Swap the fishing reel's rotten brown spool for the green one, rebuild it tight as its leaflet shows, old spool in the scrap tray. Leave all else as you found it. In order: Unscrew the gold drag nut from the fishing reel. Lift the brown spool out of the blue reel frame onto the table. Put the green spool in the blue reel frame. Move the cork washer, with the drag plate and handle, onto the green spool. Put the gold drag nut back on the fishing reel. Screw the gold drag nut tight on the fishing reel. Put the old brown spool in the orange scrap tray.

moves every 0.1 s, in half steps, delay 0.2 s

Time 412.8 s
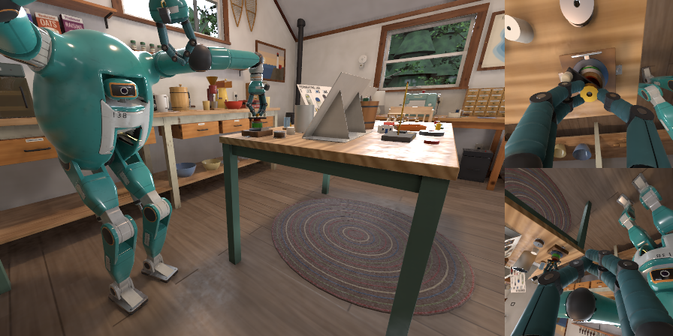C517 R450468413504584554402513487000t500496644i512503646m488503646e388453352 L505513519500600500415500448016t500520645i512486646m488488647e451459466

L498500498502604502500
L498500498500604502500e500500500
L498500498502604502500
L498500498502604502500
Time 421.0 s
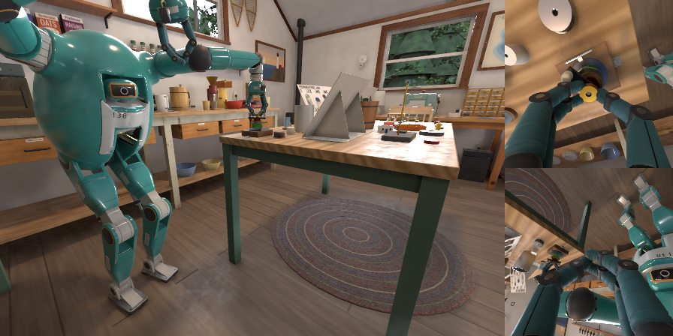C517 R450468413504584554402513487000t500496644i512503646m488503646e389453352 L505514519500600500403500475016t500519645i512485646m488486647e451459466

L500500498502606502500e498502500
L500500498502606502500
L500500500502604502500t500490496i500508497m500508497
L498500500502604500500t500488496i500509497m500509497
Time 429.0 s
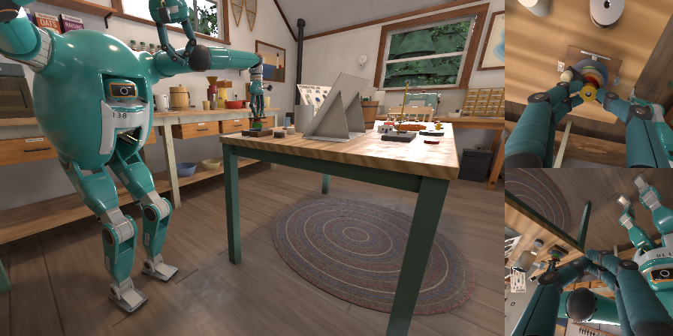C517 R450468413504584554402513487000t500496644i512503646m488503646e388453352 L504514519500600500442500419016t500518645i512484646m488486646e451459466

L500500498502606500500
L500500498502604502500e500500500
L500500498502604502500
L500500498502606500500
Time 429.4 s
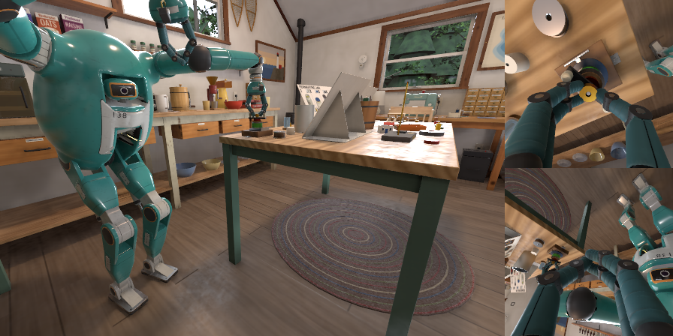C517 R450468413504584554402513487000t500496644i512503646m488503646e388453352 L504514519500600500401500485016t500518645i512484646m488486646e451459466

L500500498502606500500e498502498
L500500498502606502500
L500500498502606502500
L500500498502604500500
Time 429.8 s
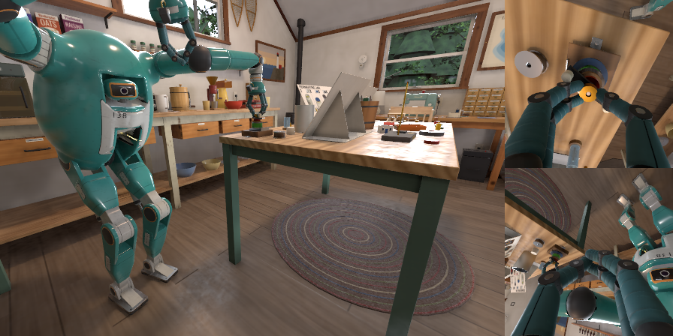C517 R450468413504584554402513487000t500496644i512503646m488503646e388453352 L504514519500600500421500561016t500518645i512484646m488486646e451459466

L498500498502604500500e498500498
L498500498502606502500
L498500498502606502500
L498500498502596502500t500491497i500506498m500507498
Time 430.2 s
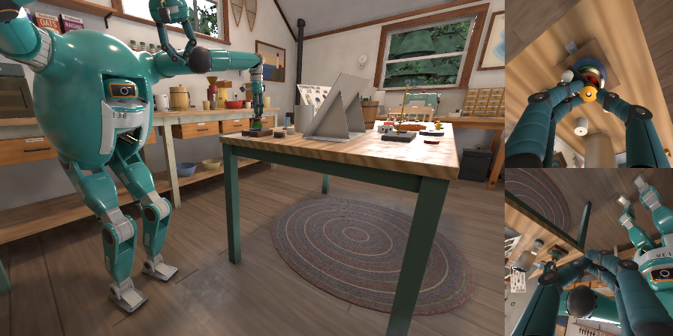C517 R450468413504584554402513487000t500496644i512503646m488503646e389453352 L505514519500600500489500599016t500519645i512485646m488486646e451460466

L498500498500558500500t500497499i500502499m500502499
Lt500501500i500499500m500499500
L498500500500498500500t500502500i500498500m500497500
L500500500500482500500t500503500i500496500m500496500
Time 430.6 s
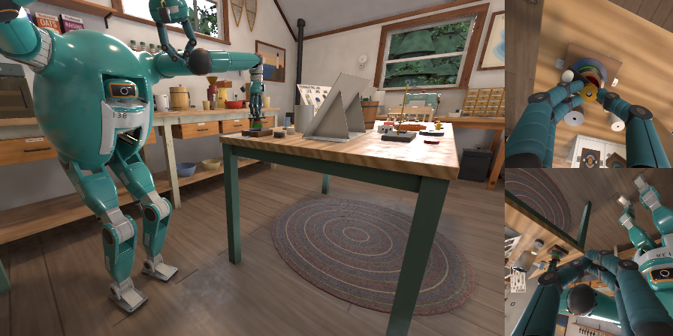C517 R450468413504584554402513487000t500496644i512503646m488503646e389453352 L505514519500600500543500590017t500520646i512484646m488486646e451462466

L500500500500448500500t500503500i500495500m500495500e500492500
L500500500498414500500t500504499i500494500m500493500
L500500500498400498500
L500500502498396500500t500501500e500494498
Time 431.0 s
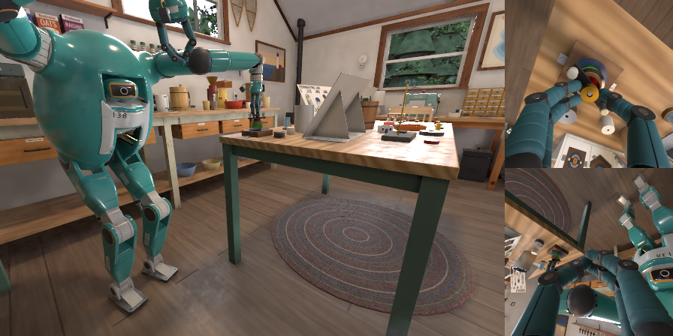C517 R450468413504584554402513487000t500496644i512503646m488503646e388453352 L504514519500600500517500599025t500524646i512481646m488482646e451461466

L500500500498396500500
L500500500498398500500
L500498500498396498500t500499500e498492500
L500500500498396498500
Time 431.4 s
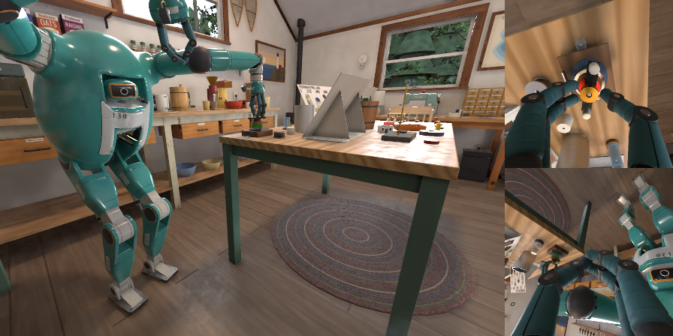C517 R450468413504584554402513487000t500496644i512503646m488503646e389453352 L504514519500600500442500581031t500525646i512477646m488477646e451460466

L500500500498396500500
L500502500498396500500e502496500
L502498500498396500500
L500500500500398500500
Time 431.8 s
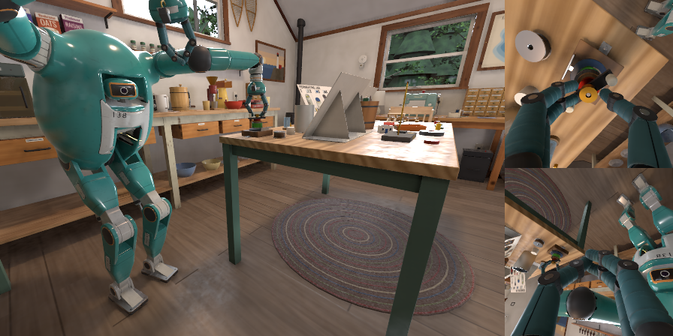C517 R450468413504584554402513487000t500496644i512503646m488503646e388453352 L504514519500600500401500515031t500525646i512477646m488477646e451460466

L500500500500398498500e498494498
L500500500498396498500
L500500500498396498500
L500500500498398500500
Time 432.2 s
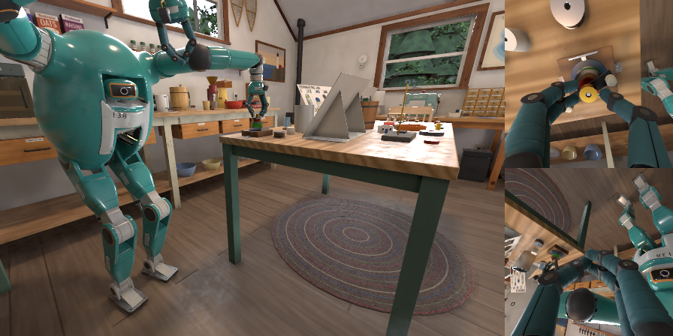C517 R450468413504584554402513487000t500496644i512503646m488503646e389453352 L505514519500600500420500440030t500525646i512477646m488477646e451458466

L500500500498396500500e500492500
L500500500498396498500
L500500500498396498500
L500500500498396500500e500498500
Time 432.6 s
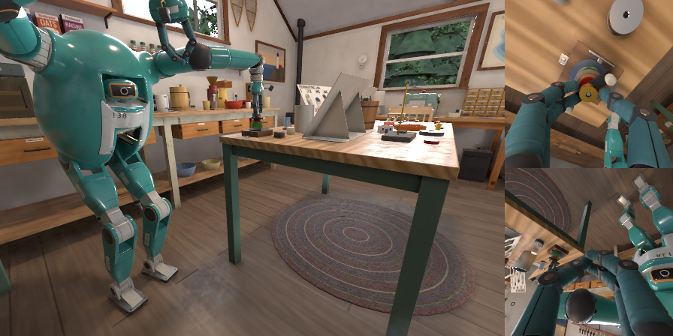C517 R450468413504584554402513487000t500496644i512503646m488503646e389453352 L505514519500600500486500401030t500525646i512477646m488477646e451458466

L500500500498396500500
L500500500498398498500
L500500500500398498500e498496498
L500498500498396500500
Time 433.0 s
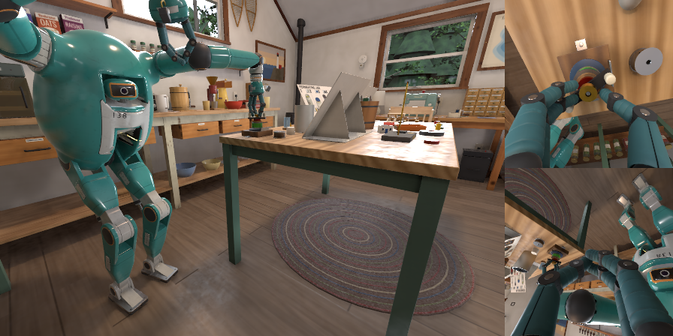C517 R450468413504584554402513487000t500496644i512503646m488503646e388453352 L505514519500600500561500420030t500525646i512477646m488477646e451457466

L500500500498396500500
L500502502498396500500t500496500i500503500m500503500e500498500
L500500500498396500500t500495500i500504500m500504500
L500498500500404500500t500495500
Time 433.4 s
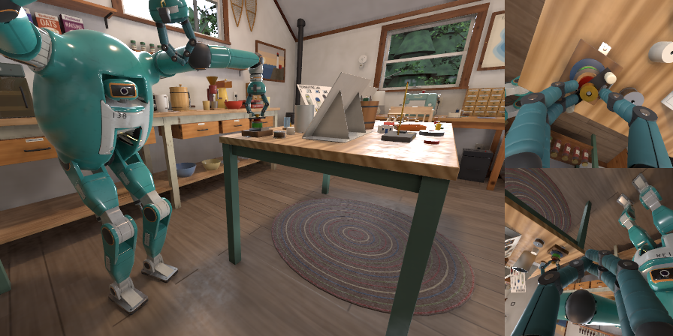C517 R450468413504584554402513487000t500496644i512503646m488503646e389453352 L504514519500600500599500487030t500525645i512477646m488477646e451457466

L500500500500440500500t500495500i500504500m500504500
Lt500499500i500504501m500504501
Lt500501500m500504501
Li500504500m500504500
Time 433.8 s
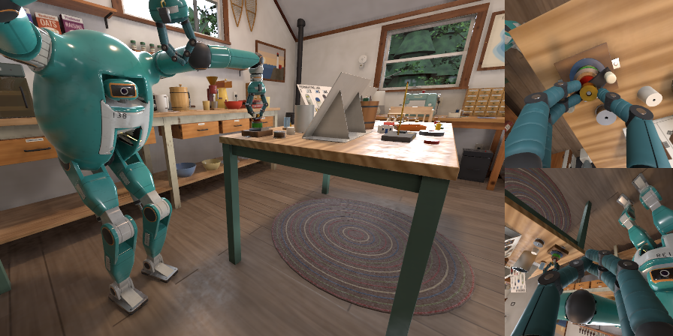C517 R450468413504584554402513487000t500496644i512503646m488503646e389453352 L505514519500600500591500542022t500520646i512481646m488481646e451457466

Li500499500m500506500
Lt500499500m500506500
Lt500498499i500502499m500501499
Lt500494498i500505498m500503498
Lt500491497i500508498m500505497
Lt500493498i500505499m500505498
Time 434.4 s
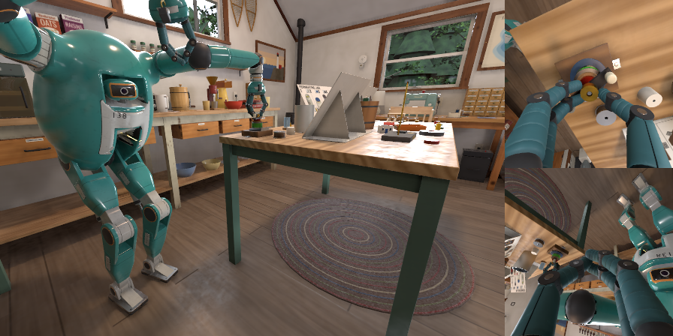C517 R450468413504584554402513487000t500496644i512503646m488503646e389453352 L504514519500600500591500542020t500521646i512483647m488486647e451457466

Lt500493498i500506499m500506498
L500500502t500492497i500507498
Lt500491497m500507498
hold
hold
Lm500507497
hold
hold
Lt500490497i500508497
Lt500489496i500509497m500509497
Lt500488495i500510496m500510496
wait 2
Lt500488496
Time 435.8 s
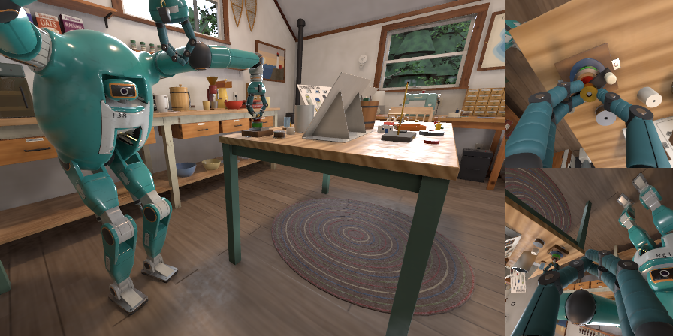C517 R450468413504584554402513487000t500496644i512503646m488503646e389453352 L505514519500600500591500542017t500519645i512485646m488486646e451457466

hold
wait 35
L500498502500542500500e500492500
L500500502502586500500
L500500500502602500500t500491497i500508497m500508497
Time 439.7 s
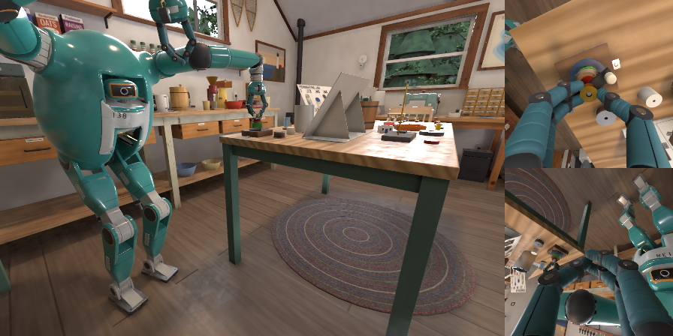C517 R450468413504584554402513487000t500496644i512503646m488503646e389453352 L505514519500600500592500538016t500519645i512485646m488487646e451457466

L500498500502604500500t500489497i500509497m500509497
L500500500502604500500t500488496i500510497e500498500
L502500500502604500500
L502500500502604502500t500492497i500507497m500507497
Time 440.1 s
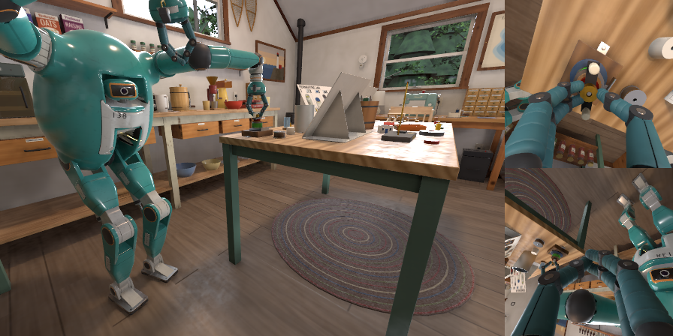C517 R450468413504584554402513487000t500496644i512503646m488503646e389453352 L504514519500600500593500463016t500519645i512485646m488487646e451457466

L500500500502602502500t500491497i500508497m500508497
L500500500502602500500t500490496m500509496e500498500
L500500500502604500500t500491497m500508497
L502500500502604502500t500492497i500507497m500507497
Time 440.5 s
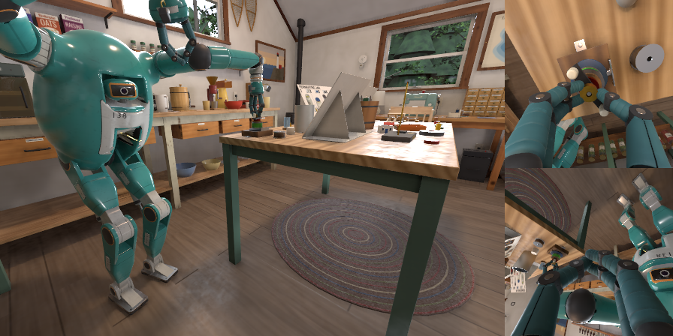C517 R450468413504584554402513487000t500496644i512503646m488503646e389453352 L504514519500600500539500408016t500519645i512485646m488486646e451458466

L502500500502604502500
L500500500500602500500e500498500
L500500500500602500500t500491496m500508497
L500498500502604502500t500492498i500506498m500507498
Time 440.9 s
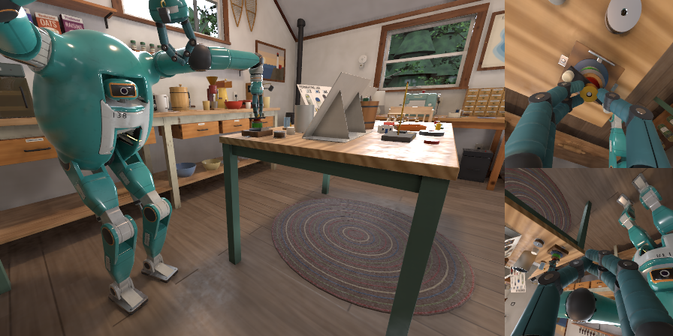C517 R450468413504584554402513487000t500496644i512503646m488503646e388453352 L505514519500600500462500407016t500520645i512485646m488487646e451458466

L500500498502604502500
L500500500502602500500t500492498i500507498e498498498
L500500500502604500500
L500500500502604500500
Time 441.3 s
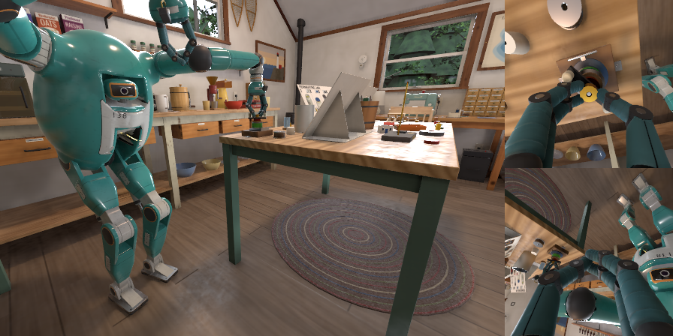C517 R450468413504584554402513487000t500496644i512503646m488503646e388453352 L505514519500600500408500461017t500520645i512485646m488486647e451459466

L500500500502602502500
L500500500502602502500e500502500
L500500500502604500500
L500500500502604500500
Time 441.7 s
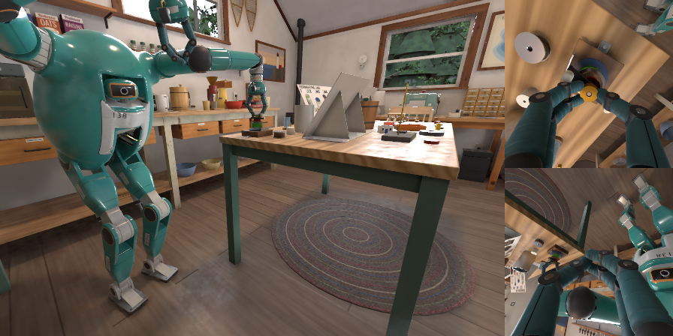C517 R450468413504584554402513487000t500496644i512503646m488503646e389453352 L505514519500600500408500538017t500519646i512485646m488486647e451460466

L500500500502602502500t500491497i500508497m500508497
L500500500502604502500t500492497i500507497m500507497e500500500
L500500500502604500500
L500500500502604500500
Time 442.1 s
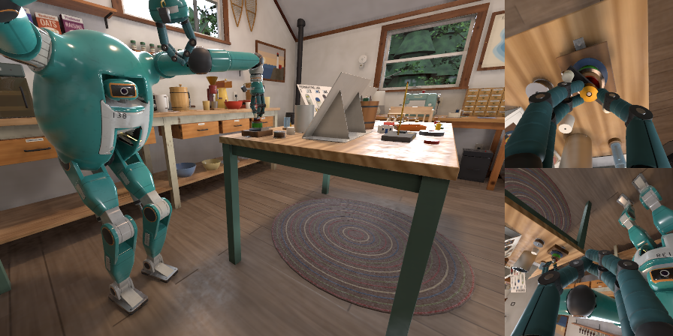C517 R450468413504584554402513487000t500496644i512503646m488503646e389453352 L505514519500600500471500596016t500519646i512485646m488487647e451461466

L500500500502596502500t500493498i500506498m500506498
L500500500500558502500t500498499i500502499m500502499
Ri500497499 Lt500502500i500499500m500499500
Rt500504498 L500500502500496500500t500503500i500498500m500497500
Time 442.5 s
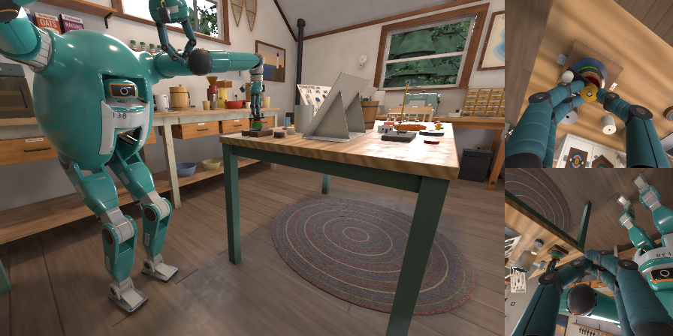C517 R450468413504584554402513487000t500498644i512502645m488501645e389453352 L505514519500600500532500595015t500519645i512485646m488487646e451462466

Rt500502499m500498499 L500500502500482498500t500505500i500496500m500495500e498492498
Ri500498499 L500500500500448498500t500505500i500495500m500495500
Ri500498499 L500500498498412500500i500492500m500491500
L500500500498396500500e500494500
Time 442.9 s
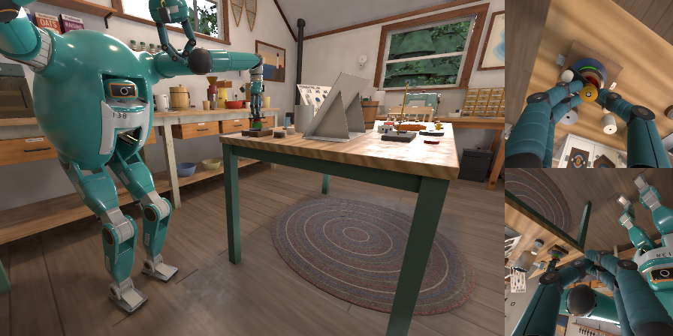C517 R450468413504584554402513487000t500499643i512502645m488501645e389453352 L505514519500600500517500599023t500523645i512482646m488483646e451461466

L500500500498392500500i500496500m500495500
L500500500498392498500
L500500500498392498500e500494498
L500498500498394500500
